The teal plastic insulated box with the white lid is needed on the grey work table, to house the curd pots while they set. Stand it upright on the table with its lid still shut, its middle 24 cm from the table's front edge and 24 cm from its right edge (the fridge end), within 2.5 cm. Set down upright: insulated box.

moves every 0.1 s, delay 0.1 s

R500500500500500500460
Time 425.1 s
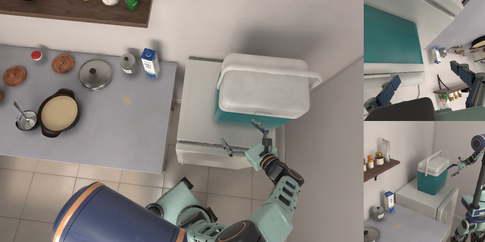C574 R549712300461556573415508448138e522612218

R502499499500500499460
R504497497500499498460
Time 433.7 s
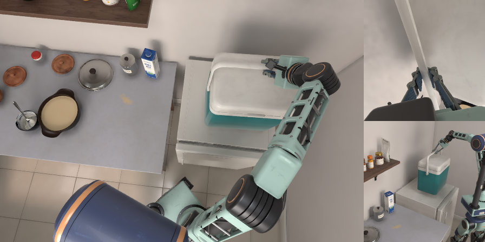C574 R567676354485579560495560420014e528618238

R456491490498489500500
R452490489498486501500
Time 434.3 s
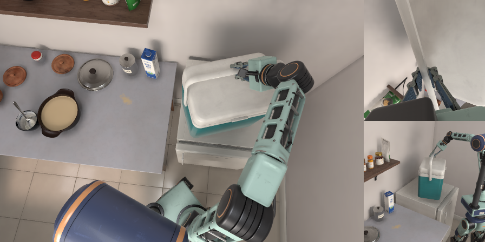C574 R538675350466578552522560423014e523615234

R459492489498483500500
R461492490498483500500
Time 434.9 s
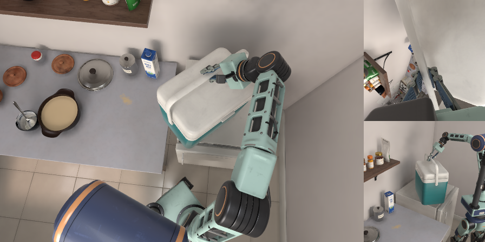C574 R511675345447578534551561439014e522616237

R463492490498484499500
R463493490498483499500
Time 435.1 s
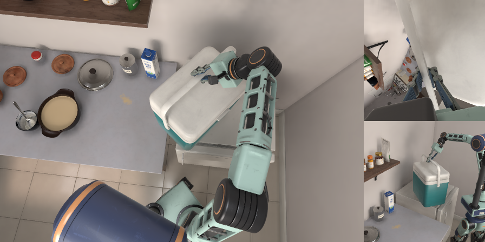C574 R503675344443578526559560446014e522617239

R462492490499483500500
R460492490499483500500
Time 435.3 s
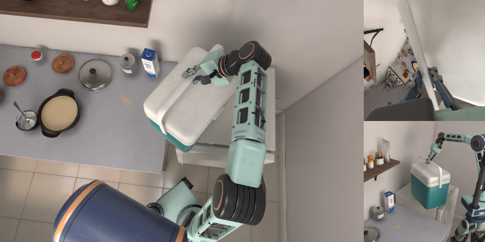C574 R494675342440578518565560455014e521618242

R459492490499483499500
R457493489499484499500
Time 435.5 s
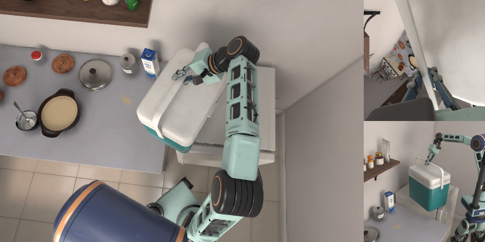C574 R485676341439578510571560464014e520619245

R453493489500484500500
R450494488500484500500
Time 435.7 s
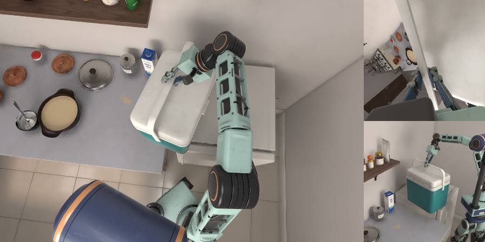C574 R475676339438578502575560473014e519621249

R448495489499486499500
R450496490499489499500
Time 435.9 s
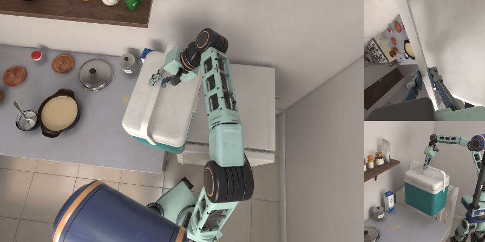C574 R463676337438578495578560482014e516622252

R450497489500492499500
R451498490500496500500
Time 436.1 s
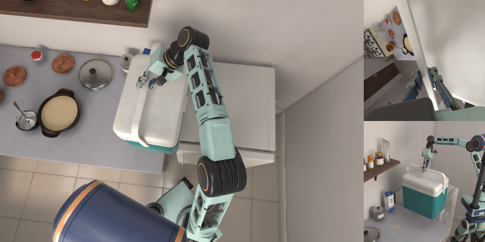C574 R451678335438578491579561488014e513623255

R450499490500498499500
R450501490499499499500
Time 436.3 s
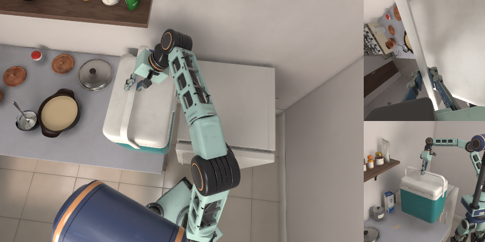C574 R440679333438578490579561489014e509623256

R452504491
R455506492
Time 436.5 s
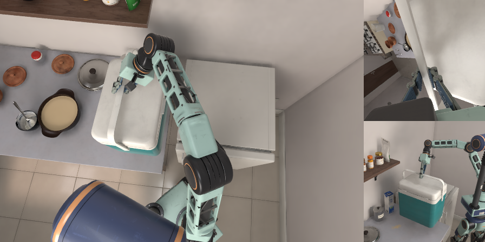C574 R428682332439578489579560489014e505624257

R458508493
R462510493
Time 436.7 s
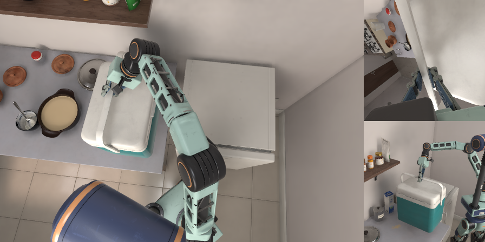C574 R418685330439578490579560489014e502626259

R469513494
R477514495
